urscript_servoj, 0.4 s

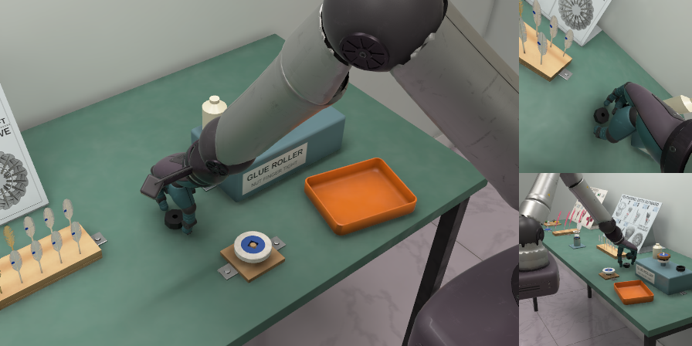R joints -53 50 -25 101 0 -1 33, 540 276 21, 0 0 -100, 99 15 0, 30, tips 15 15 124, 15 78 126, 6 43 73, -10 41 62, -22 40 57. Torso joints 630. Camera -166 581 791, 63 -41 -66, -51 -86 4
servoj([-0.9181, 0.8708, -0.4384, 1.7661, 0.0001, -0.0127, 0.5748])
rq_move(175)
set_thumb([0.015, 0.015, 0.124])
set_index([0.015, 0.078, 0.126])
set_middle([0.006, 0.043, 0.073])
set_ring([-0.010, 0.041, 0.062])
set_little([-0.022, 0.040, 0.057])
set_torso([0.630])

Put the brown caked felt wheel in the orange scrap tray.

servoj([-0.9219, 0.8510, -0.4421, 1.7692, -0.0024, 0.0032, 0.5715])
set_index([0.016, 0.079, 0.126])
set_middle([0.006, 0.043, 0.074])
set_ring([-0.010, 0.041, 0.064])
set_little([-0.021, 0.039, 0.059])
